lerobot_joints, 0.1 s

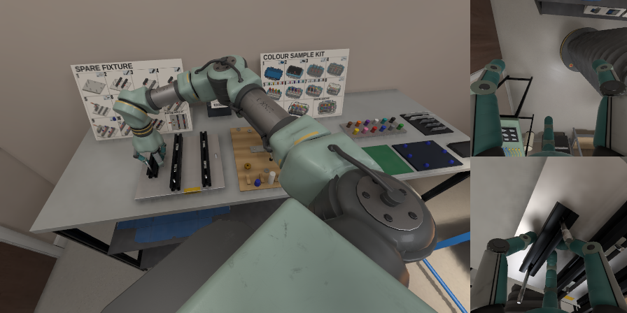R joints 93 22 -109 75 -107 83 -28, 591 -124 37, 4 4 -100, -56 -83 -5, 28, tips 0 -31 147, 13 13 143, -11 13 143. L joints -3 127 24 125 -79 100 -79, 307 334 323, 0 0 -100, 0 -100 0, 142, tips 0 82 147, 71 -41 147, -71 -41 147. Torso joints 379. Base. Head -43 49. Camera 83 -52 551, 48 -45 -75, -68 -74 0
{"right_j1.pos": 92.9, "right_j2.pos": 21.8, "right_j3.pos": -109.0, "right_j4.pos": 75.3, "right_j5.pos": -107.3, "right_j6.pos": 83.2, "right_j7.pos": -27.8, "right_grip.pos": 20, "right_thumb_x.pos": 0.0, "right_thumb_y.pos": -30.7, "right_thumb_z.pos": 147.3, "right_index_x.pos": 13.0, "right_index_y.pos": 13.1, "right_index_z.pos": 142.6, "right_middle_x.pos": -10.9, "right_middle_y.pos": 13.2, "right_middle_z.pos": 142.9, "left_j1.pos": -2.5, "left_j2.pos": 127.4, "left_j3.pos": 23.9, "left_j4.pos": 124.7, "left_j5.pos": -79.4, "left_j6.pos": 100.1, "left_j7.pos": -79.5, "left_grip.pos": 100, "left_thumb_x.pos": 0.0, "left_thumb_y.pos": 82.0, "left_thumb_z.pos": 146.6, "left_index_x.pos": 71.1, "left_index_y.pos": -41.0, "left_index_z.pos": 146.5, "left_middle_x.pos": -71.1, "left_middle_y.pos": -41.0, "left_middle_z.pos": 146.5, "t1.pos": 379.0, "forward.pos": 0.0, "left.pos": 0.0, "turn_left.pos": 0.0, "pan.pos": -42.6, "tilt.pos": 48.8}

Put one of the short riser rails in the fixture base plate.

{"right_j1.pos": 92.9, "right_j2.pos": 21.7, "right_j3.pos": -109.0, "right_j4.pos": 75.3, "right_j5.pos": -107.3, "right_j6.pos": 83.2, "right_j7.pos": -27.8, "right_grip.pos": 25, "right_thumb_x.pos": 0.0, "right_thumb_y.pos": -33.7, "right_thumb_z.pos": 147.3, "right_index_x.pos": 17.0, "right_index_y.pos": 15.2, "right_index_z.pos": 143.6, "right_middle_x.pos": -14.9, "right_middle_y.pos": 15.2, "right_middle_z.pos": 143.9, "left_j1.pos": -2.5, "left_j2.pos": 127.4, "left_j3.pos": 23.8, "left_j4.pos": 124.8, "left_j5.pos": -79.4, "left_j6.pos": 100.1, "left_j7.pos": -79.5, "left_grip.pos": 100, "left_thumb_x.pos": 0.0, "left_thumb_y.pos": 82.0, "left_thumb_z.pos": 146.6, "left_index_x.pos": 71.1, "left_index_y.pos": -41.0, "left_index_z.pos": 146.5, "left_middle_x.pos": -71.1, "left_middle_y.pos": -41.0, "left_middle_z.pos": 146.5, "t1.pos": 379.0, "forward.pos": 0.0, "left.pos": 0.1, "turn_left.pos": 0.0, "pan.pos": -42.6, "tilt.pos": 48.8}
